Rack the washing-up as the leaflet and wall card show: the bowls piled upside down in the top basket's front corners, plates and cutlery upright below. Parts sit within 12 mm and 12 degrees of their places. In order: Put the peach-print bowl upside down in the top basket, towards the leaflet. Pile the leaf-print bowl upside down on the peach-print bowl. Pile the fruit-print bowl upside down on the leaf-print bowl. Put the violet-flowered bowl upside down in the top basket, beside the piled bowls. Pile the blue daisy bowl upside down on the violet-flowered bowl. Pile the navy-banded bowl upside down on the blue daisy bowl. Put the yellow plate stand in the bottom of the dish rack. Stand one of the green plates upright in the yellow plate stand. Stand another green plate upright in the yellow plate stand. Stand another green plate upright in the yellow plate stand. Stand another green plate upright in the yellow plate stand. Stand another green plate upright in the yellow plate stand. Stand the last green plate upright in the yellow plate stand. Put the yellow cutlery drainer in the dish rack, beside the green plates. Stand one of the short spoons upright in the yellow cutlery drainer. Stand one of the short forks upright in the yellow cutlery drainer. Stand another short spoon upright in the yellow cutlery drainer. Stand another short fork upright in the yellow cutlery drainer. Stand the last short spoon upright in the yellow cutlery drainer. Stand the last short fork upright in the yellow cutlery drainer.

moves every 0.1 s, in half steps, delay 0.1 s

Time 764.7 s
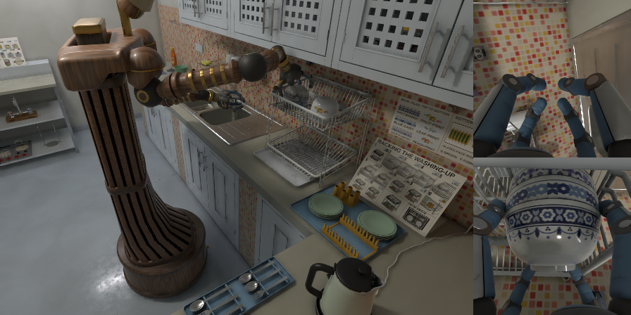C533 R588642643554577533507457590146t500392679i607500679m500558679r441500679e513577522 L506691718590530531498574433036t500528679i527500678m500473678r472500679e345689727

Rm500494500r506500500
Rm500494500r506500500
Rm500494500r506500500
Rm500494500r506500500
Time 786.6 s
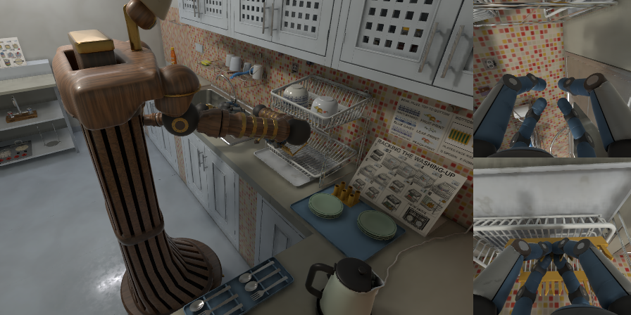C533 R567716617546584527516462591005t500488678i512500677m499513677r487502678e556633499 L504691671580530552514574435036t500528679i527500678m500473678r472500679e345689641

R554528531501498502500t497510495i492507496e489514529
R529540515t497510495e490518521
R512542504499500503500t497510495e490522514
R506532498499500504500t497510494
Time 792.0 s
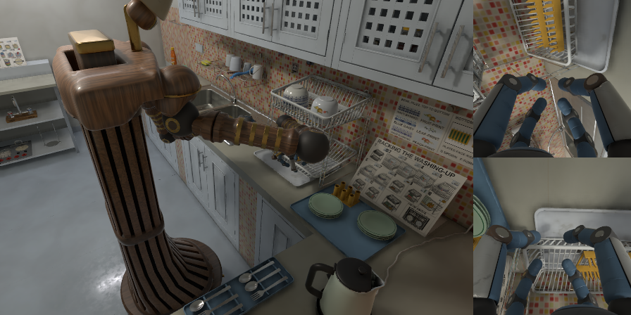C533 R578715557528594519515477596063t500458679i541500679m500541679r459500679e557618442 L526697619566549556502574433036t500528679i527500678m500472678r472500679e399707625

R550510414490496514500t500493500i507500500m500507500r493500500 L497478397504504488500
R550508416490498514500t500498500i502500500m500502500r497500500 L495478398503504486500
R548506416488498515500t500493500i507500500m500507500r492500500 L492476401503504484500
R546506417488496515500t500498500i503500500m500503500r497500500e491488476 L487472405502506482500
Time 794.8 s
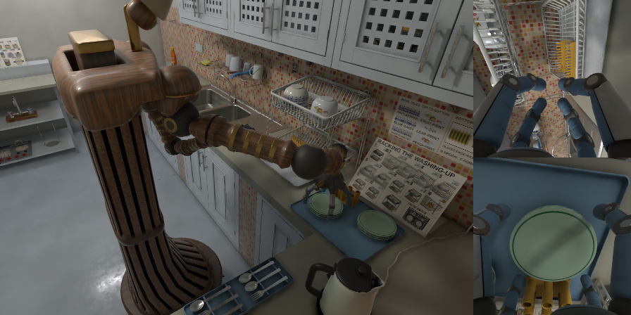C533 R606736509499600500511500599180t500400679i599500679m500599679r400500679e552623430 L522685576579531553514575435036t500528679i527500678m500472678r472500679e406713608

hold
hold
Rt500505500i496500500m500495500r504500500
hold
Rm500495500
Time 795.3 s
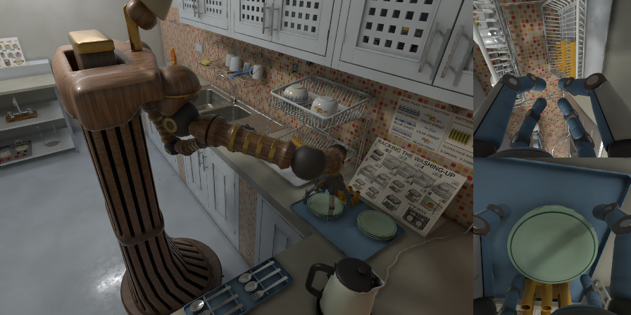C533 R606736509500600500511500599171t500404679i596500679m500595679r404500679e552624430 L522685576579531553514575435036t500528679i527500678m500472678r472500679e406713608

R498498501t500502499i496500499m500495500r504500499
Rm500494500
Rt500502500i496500500m500494500r504500500
Rt500503500i494500500m500494500r505500500
Rt500504500i494500500m500494500r506500500
Rt500504500i495500500m500494500
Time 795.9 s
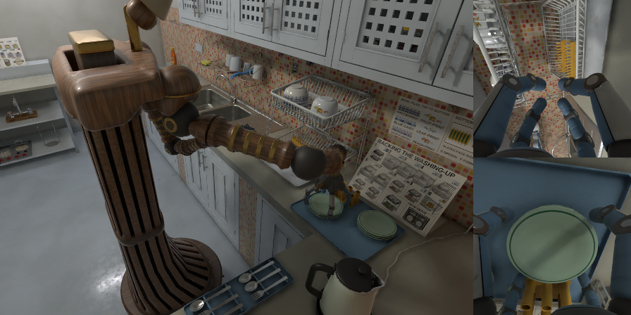C533 R606736509500600500511500599161t500408679i590500679m500588679r409500679e552624430 L522685576579531553514575435036t500528679i527500678m500473678r472500679e406713608

Rt500504500i494500500m500499500r505500500
R498496501t500504500i499500500r501500500
Rt500502501i494500501m500493501r506500501
Rt500508501i484500501m500482501r516500501
Rt500515501i474500500m500472499r526500500
Rt500517501i473501500m500473499r527501500
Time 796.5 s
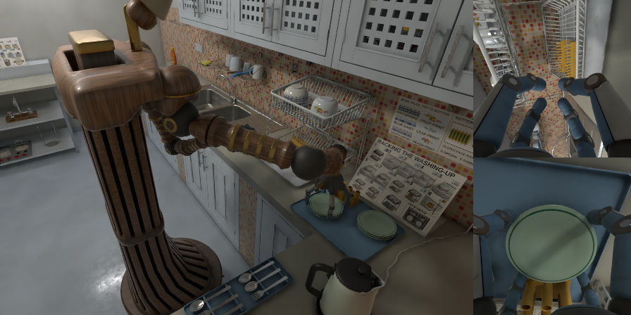C533 R606736509500600500511500599153t500411679i586499679m500584679r413499679e552624430 L522685576579531553514575435036t500528679i527500678m500472678r472500679e406713608

R498498501
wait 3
R498500501
hold
hold
R498486501
R496468501
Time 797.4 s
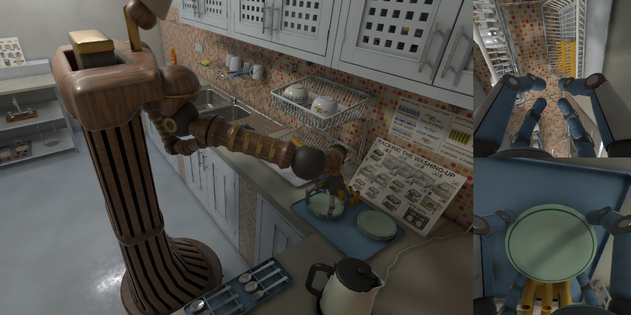C533 R606736509500600500511500599153t500411679i586499679m500584679r414499679e552623430 L522685576579531553514575435036t500528679i527500678m500472678r472500679e406713608

R497442503e502468495
R496424508504500499500e500456489
R489424517510500498500
R479438529518498498500
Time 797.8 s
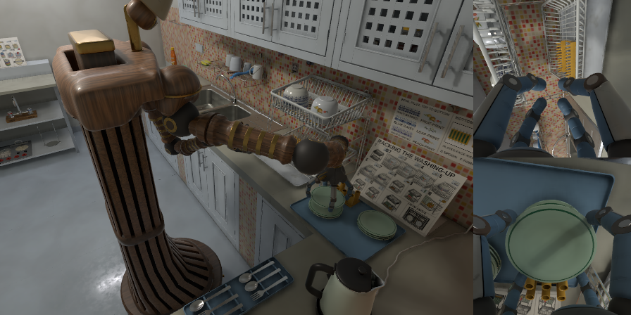C533 R605721511501600504511496599153t500411679i586499679m500584679r413499679e551615426 L522685576579531553514575435036t500528679i527500678m500473678r472500679e406713608

R468460541526496497500
R461474550532496495500e477522459
R457476556536496493500
R454474559538496493500
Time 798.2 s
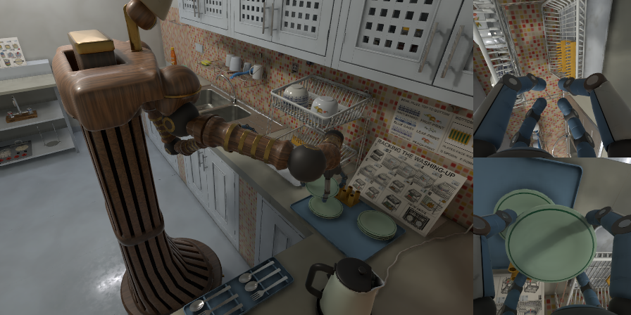C533 R598714523505596526508473596153t500411679i586499679m500584679r413499679e546618416 L522685576579531553514575435036t500528679i527500678m500473678r472500679e406713608

R452476560538496495500
R454476559538496495500e466554465
R456478561538494493500
R454480561538492493500
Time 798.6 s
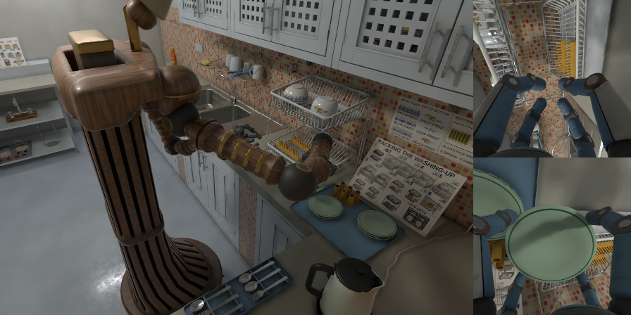C533 R588709537508585552502448585153t500411679i586499679m500584679r414499679e538630408 L522685576579531553514575435036t500528679i527500678m500473678r472500679e406713608

R454482559538492495500
R455482557537492495500e464572488
R455484557537490495500e467570497
R455488557535488496500
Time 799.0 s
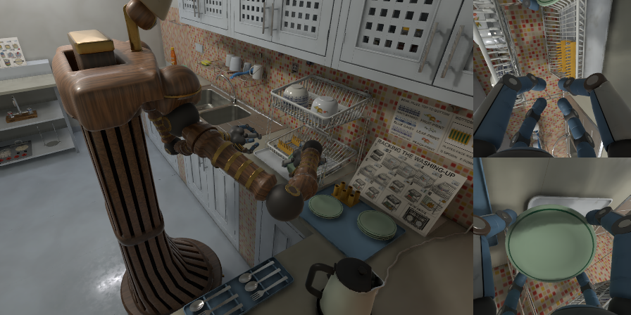C533 R579705551507567574494426567153t500411679i586499679m500584679r414499679e530645405 L522685576579531553514575435036t500528679i527500678m500473678r472500679e406713608

R455488557534486494500
R457486556534486494500
R457488552533484497500
R456492548530482495500
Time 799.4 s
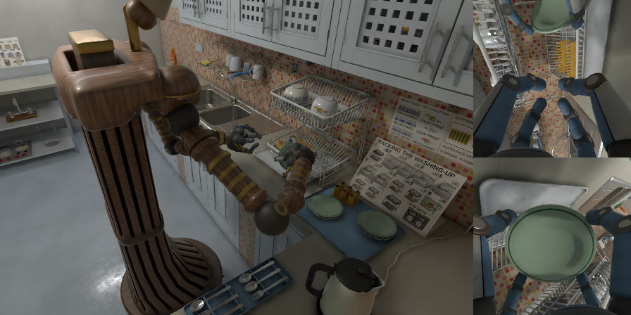C533 R569702564499546589485412546153t500411679i586500679m500584679r414499679e522664409 L522685576579531553514575435036t500528679i527500678m500472678r472500679e406713608

R455494546530480495500
R457494545530478495500e455592552
R459492547530478495500e463582562
R459490551530476494500e470572570
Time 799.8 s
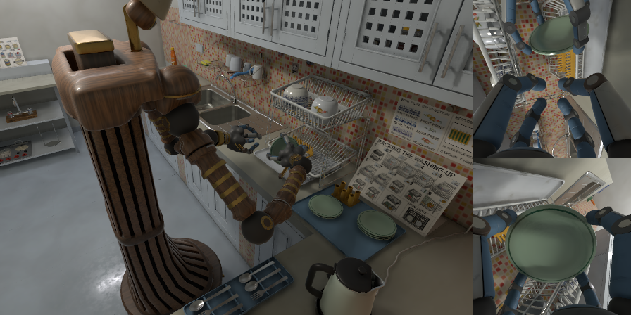C533 R560700574486525596476405522153t500411679i586500679m500584679r414499679e513683420 L522685576579531553514575435036t500528679i527500678m500473678r472500679e406713607

R456492550528476494500e478564574
R456496548528476494500e482554574 Le505498507
R453496547528476494500
R456496544526478495500
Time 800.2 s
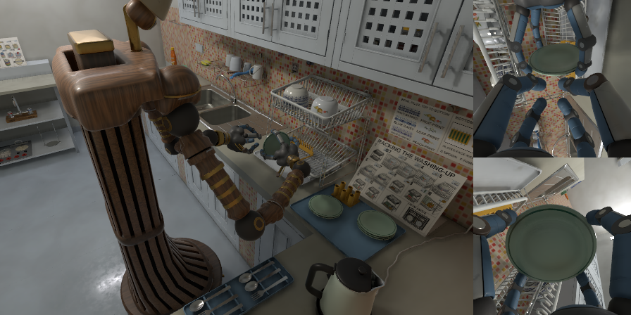C533 R550698585468506595470405496153t500411679i586500679m500584679r414499679e508695436 L522685576579531553514575435036t500528679i527500678m500472678r472500679e407713608

R472496527516486496500
hold
hold
hold
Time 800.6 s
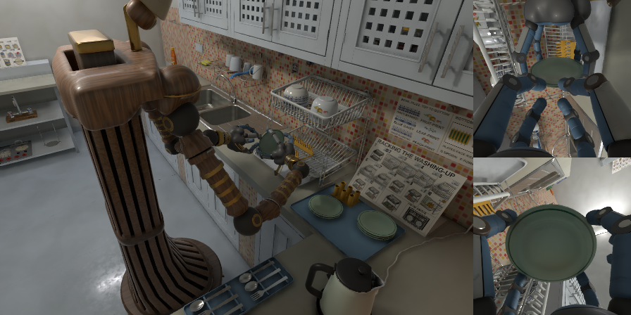C533 R547697588462500593469406487153t500411679i586500679m500584679r414499679e508698442 L522685576579531553514575435036t500528679i527500678m500473678r472500679e407713608

hold
R496500501
R495500504i474500500
R496500506
hold
